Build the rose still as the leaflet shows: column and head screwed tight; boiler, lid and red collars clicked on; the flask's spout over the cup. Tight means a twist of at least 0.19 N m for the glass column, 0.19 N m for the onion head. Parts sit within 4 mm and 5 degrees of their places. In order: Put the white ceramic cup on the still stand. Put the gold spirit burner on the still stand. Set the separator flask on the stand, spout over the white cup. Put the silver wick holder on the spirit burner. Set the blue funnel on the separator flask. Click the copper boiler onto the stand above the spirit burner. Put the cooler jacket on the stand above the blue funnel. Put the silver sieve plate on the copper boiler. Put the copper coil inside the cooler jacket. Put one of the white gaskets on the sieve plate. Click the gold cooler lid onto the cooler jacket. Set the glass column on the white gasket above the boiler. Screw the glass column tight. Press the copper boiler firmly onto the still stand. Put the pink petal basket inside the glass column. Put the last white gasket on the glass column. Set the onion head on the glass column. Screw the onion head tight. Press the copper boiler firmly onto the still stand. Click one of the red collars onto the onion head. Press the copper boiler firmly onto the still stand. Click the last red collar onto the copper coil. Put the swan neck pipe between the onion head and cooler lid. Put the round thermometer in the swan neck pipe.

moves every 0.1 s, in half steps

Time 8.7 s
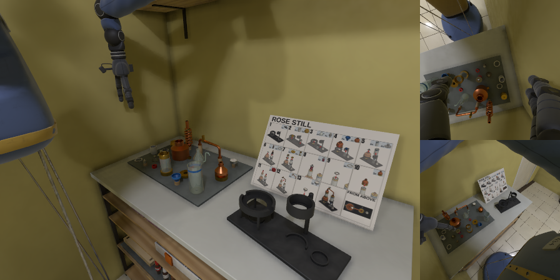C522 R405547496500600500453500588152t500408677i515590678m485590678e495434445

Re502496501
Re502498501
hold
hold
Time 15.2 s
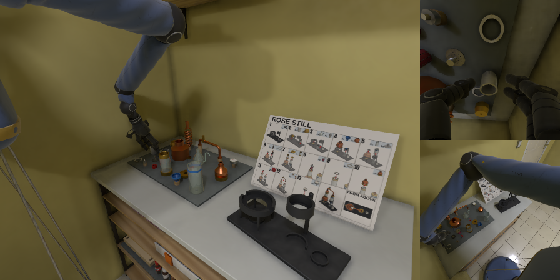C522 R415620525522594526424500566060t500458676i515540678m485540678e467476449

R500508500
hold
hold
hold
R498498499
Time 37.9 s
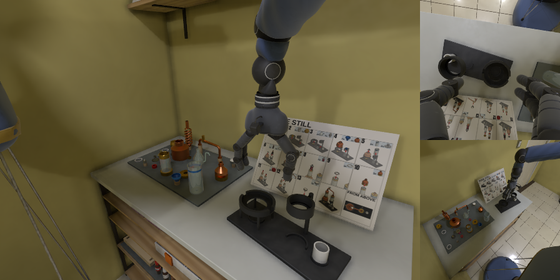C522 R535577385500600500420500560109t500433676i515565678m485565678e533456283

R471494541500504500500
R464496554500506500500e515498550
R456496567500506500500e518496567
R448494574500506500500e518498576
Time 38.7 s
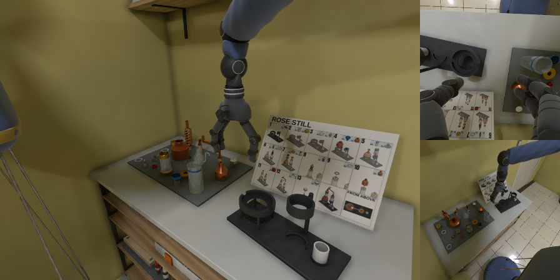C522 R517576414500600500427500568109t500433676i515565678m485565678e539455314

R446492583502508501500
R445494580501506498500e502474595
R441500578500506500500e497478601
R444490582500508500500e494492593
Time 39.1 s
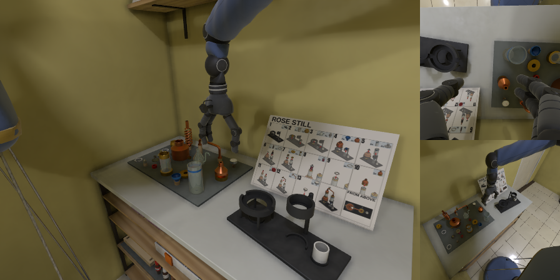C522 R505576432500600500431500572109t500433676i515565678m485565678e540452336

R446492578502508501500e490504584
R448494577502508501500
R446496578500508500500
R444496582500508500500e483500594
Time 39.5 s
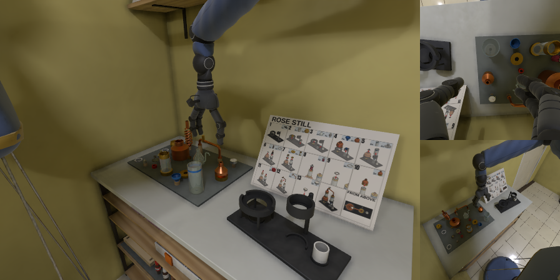C522 R494575449500600500435500576109t500433676i515565678m485565678e537452356

R443498579500508500500e474476599
R448494577503508499500e474472590
R454494566503506499500e476492571
R464492556502504501500
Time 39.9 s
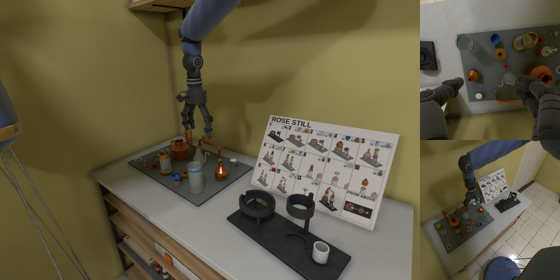C522 R484575464500600500439500579109t500433676i515565678m485565678e531448375

R470500539500504500500
R480494528
R486496515
hold
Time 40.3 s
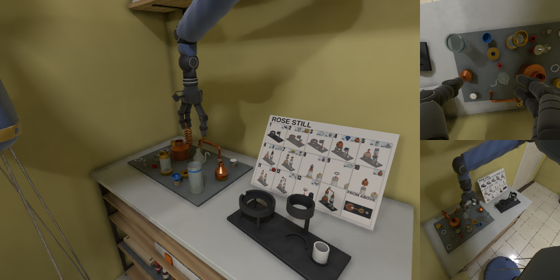C522 R481575470500600500441500580109t500433676i515565678m485565678e529449383

R497496501
hold
hold
hold
R490498511500502500500t500501500i500499500m500499500
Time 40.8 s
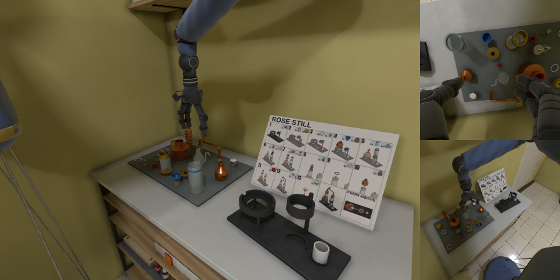C522 R481575470500600500440500580109t500433676i515565678m485565678e529449383

R481500524500506500500t500504500i500496500m500496500
R470504539500508500500t500506501i500496501
R459508551500508500500t500503500i500496500m500496500e473512556
R453510564500512500500t500503500i500494500m500494500e464514569
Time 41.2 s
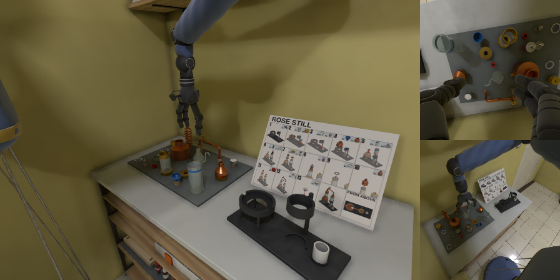C522 R476576478500600500445500583101t500438677i515562678m485562678e525451391

R447510572500514500500t500505500i500495500m500494500e459518574
R444508577501516498500t500508500i500494500m500494500e455512578
R443516574501516498500t500509500i500494500m500494500e446496583
R446510578503514499500t500507500i500495500m500494500e443490579
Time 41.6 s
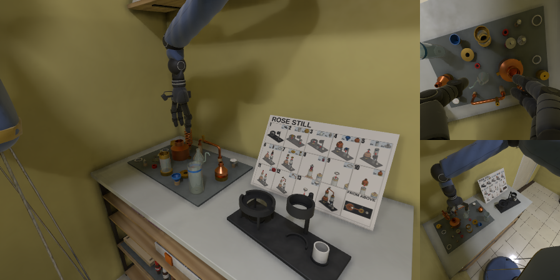C522 R465579493500600500455500589087t500445677i515555678m485555678e514451408

R444514577502514501500t500506500i500495500m500495500e444512573
R448510574502514501500i500495500m500495500e448522564
R453508573503514499500t500504500i500495500m500495500
R456510572501512498500t500503500i500495500m500495500
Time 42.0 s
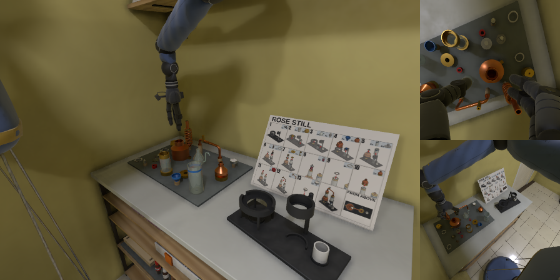C522 R454582510500600500464500593076t500451677i515549678m485549678e502454423

R458508571501512498500i500499500m500499500
R458510571503514499500t500506499i500496500m500496500
R460510572503514499500t500501500i500499500m500500501e439522552
R462512568503512499500t500504500i500497500m500497500e437520551
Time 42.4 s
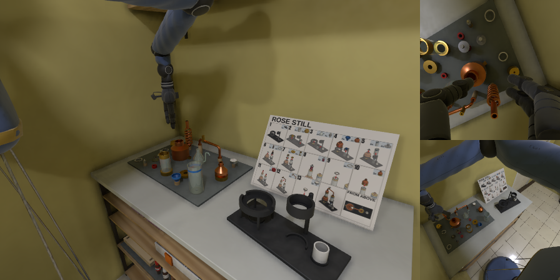C522 R446585525500600500474500596068t500455676i515546678m485545678e489459435

R464516565503510499500t500502500i500497500m500497500e438526549
R472524557503510499500i500498500m500498500e440532544
R480530550501508498500t500506499i500495500m500495500
R489532541t500501500i500499500m500499500
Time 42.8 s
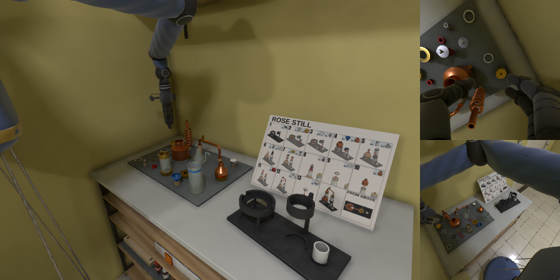C522 R440589538500600500481500598063t500458676i515544678m485543678e477463445

R493544532502502501500t500505500i500496500m500496500
R502544528t500498501i500499500m500499500
R505548521i500498500
R505544516
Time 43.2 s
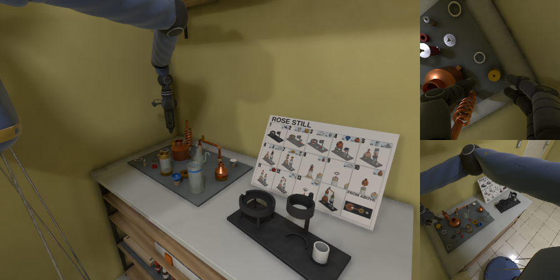C522 R440600545499600500482500598059t500459677i515541678m485541678e469472449

R502534514
R501526512
R501518507
R499508502
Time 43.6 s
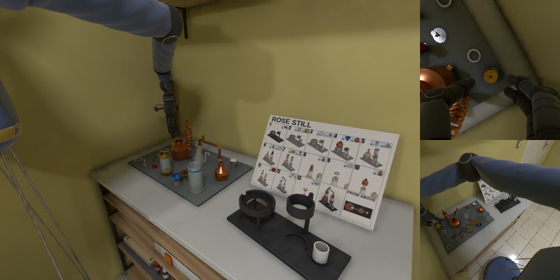C522 R441606548499600500482500598060t500458677i515541678m485541678e464477450

hold
hold
hold
hold
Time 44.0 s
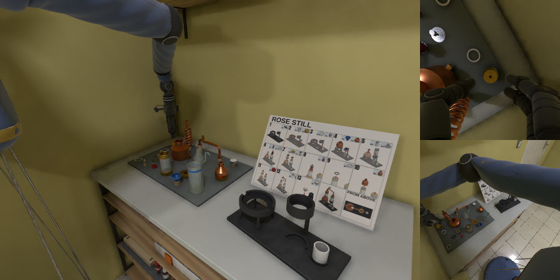C522 R441607548500600500482500598060t500458677i515541678m485541678e464477450

hold
hold
hold
R499500497
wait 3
R496500498
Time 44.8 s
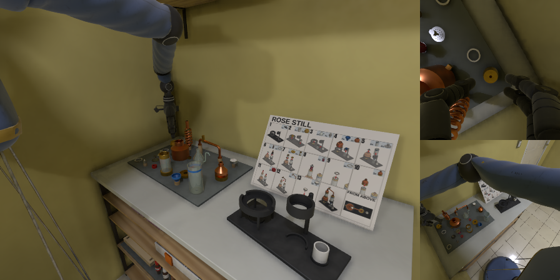C522 R441607547500600500482500598060t500458677i515541678m485541678e465477450

R496506498t500501500m500499500
R496512498
R498516499501502498500
R498520499t500504499i500497500m500497500
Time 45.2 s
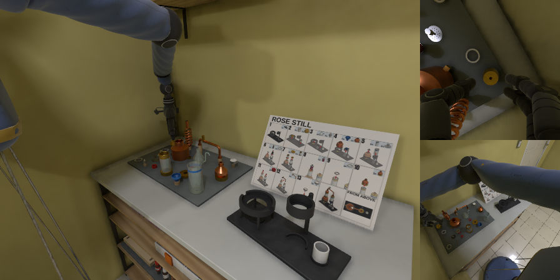C522 R441610547500600501482500598059t500459677i515541678m485540678e463479450

R499526502t500501500i500499500m500499500e476518508
R498528499t500504500i500497500m500497500e477520511
R496528498t500501500i500499500m500499500
R497526496t500499500
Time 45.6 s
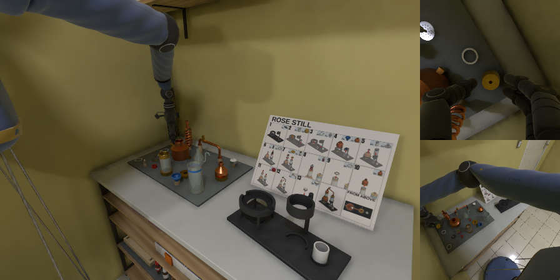C522 R441617548500600500483500598054t500462677i515538678m485538678e461483451

R499520497t500499500
R498512499
R496508498
hold
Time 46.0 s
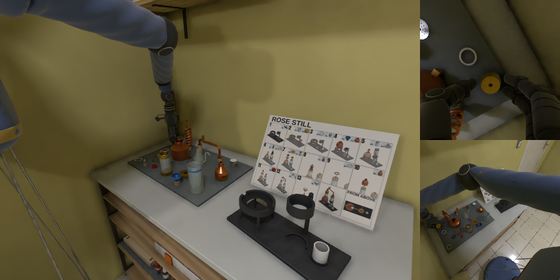C522 R441620547500600501482499598055t500461677i515538678m485538678e459485451

hold
hold
Rt500505500i500495500m500495500
hold
Rt500505500i500495500m500495500
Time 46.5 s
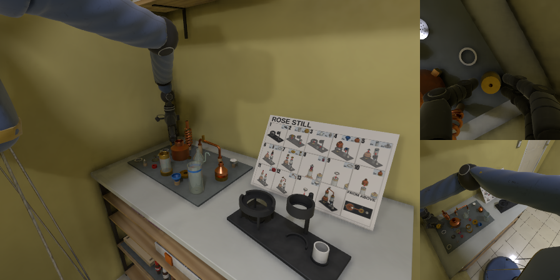C522 R441620547500600501483499598047t500465677i515534678m485534678e460485451

Rt500505500i500495500m500495500
Rt500505500i500495500m500495500
Rt500505500i500495500m500495500
Rt500505500i500495500m500495500
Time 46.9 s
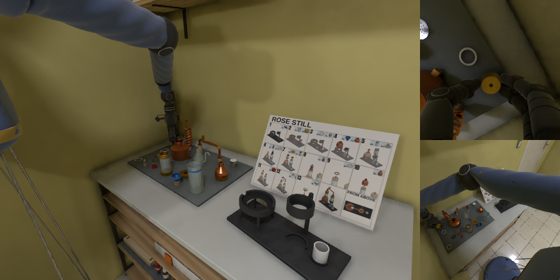C522 R441620547500600501483499598036t500470677i515529678m485529678e460485451

Rt500505500i500495500m500495500
Rt500500499i500495500m500499500
Rt500503499i500498499m500497499
Rt500509497i500495498m500494498
Rt500515496i500492497m500490497
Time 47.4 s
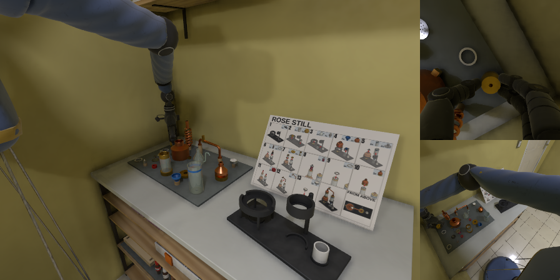C522 R441620547500600501483499598032t500472676i515527678m485527678e460485451

Rt500515495i500491497m500490497
Ri500490497m500489497
hold
hold
Rt500513496
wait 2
R499492497
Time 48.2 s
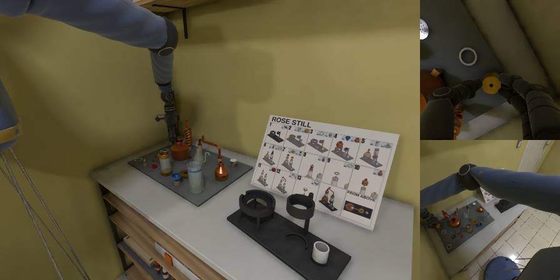C522 R441620547500600501483499598031t500473676i515527678m485527678e460485451

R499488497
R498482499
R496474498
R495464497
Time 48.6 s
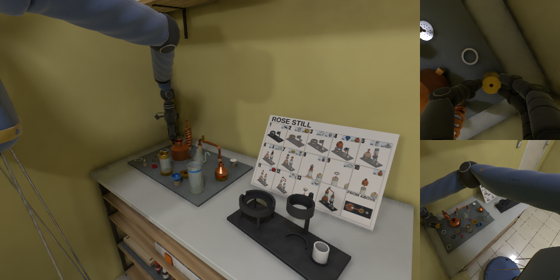C522 R441616547501600501483499598031t500473676i515527678m485527678e461483451

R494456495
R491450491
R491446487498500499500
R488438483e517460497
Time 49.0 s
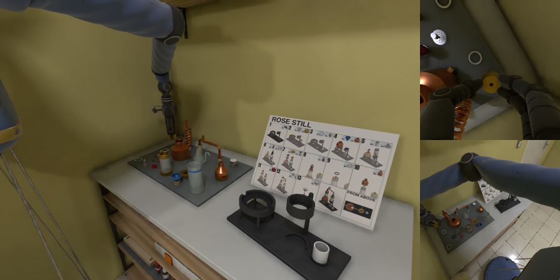C522 R439605545501600501482499598026t500476675i515525677m485524677e466477449

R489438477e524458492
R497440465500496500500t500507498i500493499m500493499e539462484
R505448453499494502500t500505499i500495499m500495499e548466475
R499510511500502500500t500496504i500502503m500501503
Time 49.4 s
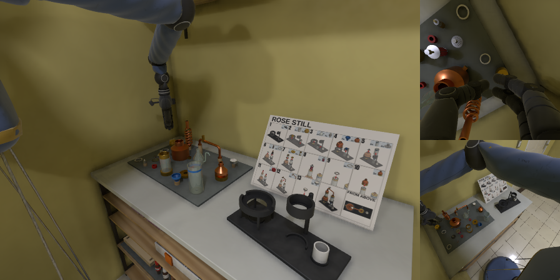C522 R440594539501600502480499598004t500488672i515514675m485514675e476467445

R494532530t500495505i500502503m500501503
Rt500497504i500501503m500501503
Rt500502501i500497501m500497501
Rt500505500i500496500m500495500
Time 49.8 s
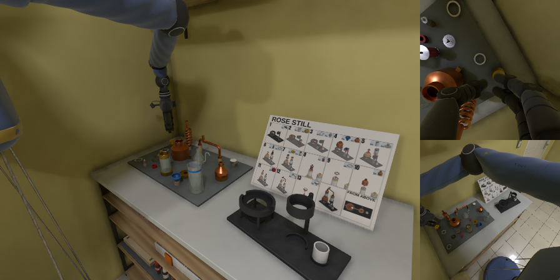C522 R439599543501600501482499598008t500485676i515516678m485515678e471471448

Rt500505500i500495500m500494500
Rt500504500i500495500m500494500
Rt500502500i500499500m500498500
R497500501t500496500i500502500m500504500
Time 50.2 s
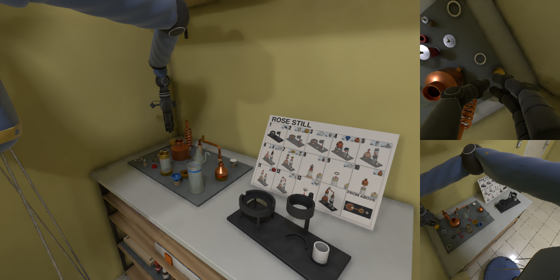C522 R439599543501600501482499598000t500489676i515512678m485509678e471471448

R497502505t500498500i500499500m500501500
R498506508t500491500i500507500m500509500
R499508511502500501500i500505500m500506500
R498512513t500492500i500509500m500509500
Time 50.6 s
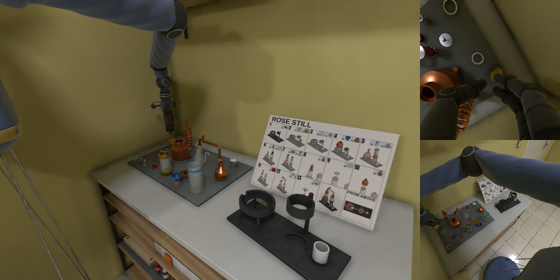C522 R439601545501600502482498598013t500481676i515517678m485517678e469472448

R498514517502500501500t500491500i500509500m500509500
R500518518502500501500i500508500m500508500
R499520515t500491500i500508500m500509500
R498520513503500499500i500507500m500507500
